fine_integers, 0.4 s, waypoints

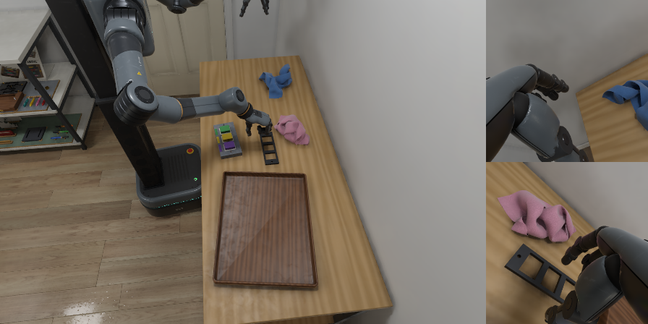R 462 -391 95, -1 -5 -100, 99 -16 0, 41, tips 17 7 123, 27 85 125, 6 44 75, -13 40 67. L 588 146 311, 0 0 -100, -100 0 0, 96, tips 17 13 122, 29 -106 123, 6 -107 125, -18 -107 121. Base. Camera 209 -1118 953, 14 57 -81, 97 -25 -1
46198,-39054,9541,23727,20112,-666,4113,1721,675,12341,2703,8506,12514,560,4370,7482,-1311,4034,6668,58818,14597,31132,22223,-22202,-12,9600,1686,1263,12196,2906,-10598,12349,560,-10690,12459,-1799,-10703,12099,0,0,0

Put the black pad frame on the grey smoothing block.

49944,-40727,8466,23823,20433,38,4101,1798,676,12345,2701,8526,12514,560,4391,7452,-1313,4034,6678,58840,14602,31119,22219,-22200,-12,9600,1684,1263,12196,2906,-10598,12349,560,-10690,12459,-1799,-10703,12099,4,-3,3
